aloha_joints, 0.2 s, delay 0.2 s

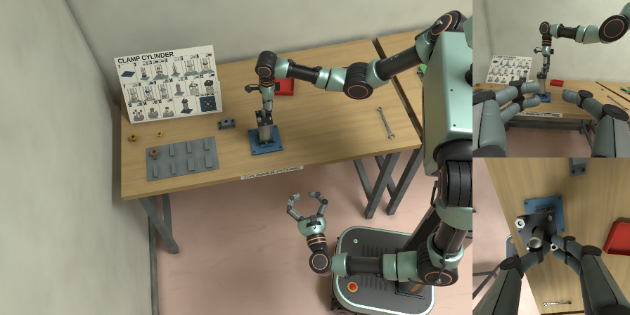R joints 37 5 63 4 -100 72, 604 -277 1044, 0 0 -100, 27 -96 0, 1, tips 0 -9 146, 12 9 147, -12 10 146. L joints -11 11 84 114 -73 -20, 422 95 1080, 37 -92 11, -93 -37 0, 29, tips 0 24 129, 12 -23 131, -12 -23 131. Torso joints 943. Base. Camera 395 754 2317, 19 -52 -84, -97 -21 -9
[-0.189, 0.190, 1.460, 1.982, -1.266, -0.351, 0.23, 0.000, 0.024, 0.129, 0.012, -0.023, 0.131, -0.012, -0.023, 0.131, 0.642, 0.079, 1.104, 0.062, -1.746, 1.265, 0.01, 0.000, -0.009, 0.146, 0.012, 0.009, 0.147, -0.012, 0.010, 0.146, 0.943, 0.000, 0.000, 0.000]

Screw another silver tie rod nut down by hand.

[-0.190, 0.190, 1.462, 1.982, -1.265, -0.351, 0.23, 0.000, 0.024, 0.129, 0.012, -0.022, 0.131, -0.012, -0.023, 0.130, 0.640, 0.080, 1.109, 0.063, -1.750, 1.263, 0.08, 0.000, -0.014, 0.146, 0.012, 0.013, 0.147, -0.012, 0.015, 0.146, 0.943, 0.000, 0.000, 0.000]
